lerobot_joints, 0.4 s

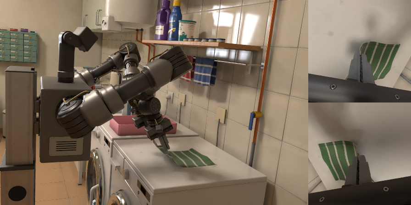R joints 124 7 -113 128 -68 -8 117, 480 -80 945, 46 0 -89, -89 -2 -46, 2. L joints 125 8 -114 130 -68 -8 119, 477 98 945, 45 1 -89, 89 2 45, 2. Torso joints 637. Base. Camera -50 -1242 1375, 36 92 -18, 93 -35 8
{"right_j1.pos": 123.8, "right_j2.pos": 6.5, "right_j3.pos": -113.1, "right_j4.pos": 127.6, "right_j5.pos": -68.0, "right_j6.pos": -8.3, "right_j7.pos": 117.2, "right_grip.pos": 2, "left_j1.pos": 124.5, "left_j2.pos": 8.4, "left_j3.pos": -114.2, "left_j4.pos": 129.6, "left_j5.pos": -67.7, "left_j6.pos": -8.2, "left_j7.pos": 119.0, "left_grip.pos": 2, "t1.pos": 636.6, "forward.pos": 0.0, "left.pos": 0.0, "turn_left.pos": 0.0}

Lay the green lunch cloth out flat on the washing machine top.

{"right_j1.pos": 121.5, "right_j2.pos": 3.6, "right_j3.pos": -114.3, "right_j4.pos": 133.4, "right_j5.pos": -67.3, "right_j6.pos": -11.1, "right_j7.pos": 125.2, "right_grip.pos": 4, "left_j1.pos": 121.6, "left_j2.pos": 5.2, "left_j3.pos": -114.9, "left_j4.pos": 135.4, "left_j5.pos": -67.9, "left_j6.pos": -11.5, "left_j7.pos": 127.5, "left_grip.pos": 0, "t1.pos": 637.0, "forward.pos": 0.0, "left.pos": 0.0, "turn_left.pos": 0.0}
